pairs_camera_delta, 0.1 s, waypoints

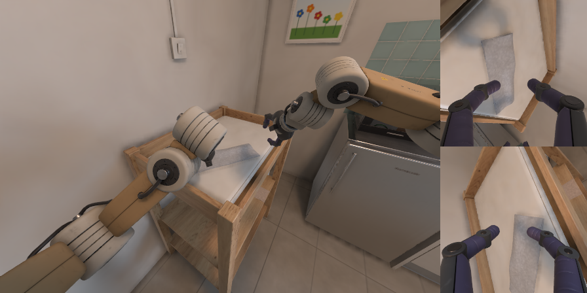R 183 -52 563, -8 12 99, 29 95 -9, 39, tips 0 -28 146, 0 27 147. L -50 7 473, -8 12 99, -28 -95 10, 38, tips 0 28 146, 0 -27 147. Head -10 33. Camera 1305, 0 -84 -55

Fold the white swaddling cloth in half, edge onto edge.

R: position x=+0 y=-25 z=-17 rotation rx=+5.0 ry=-1.1 rz=+1.7 grip=+6 thumb thumb_x=+0 thumb_y=-2 thumb_z=+0 index index_x=+0 index_y=+3 index_z=+0 | L: position x=-1 y=-25 z=-17 rotation rx=+4.9 ry=-1.4 rz=+2.1 grip=+6 thumb thumb_x=+0 thumb_y=+2 thumb_z=+0 index index_x=+0 index_y=-3 index_z=+0 | head pan=+0.4 tilt=+0.6
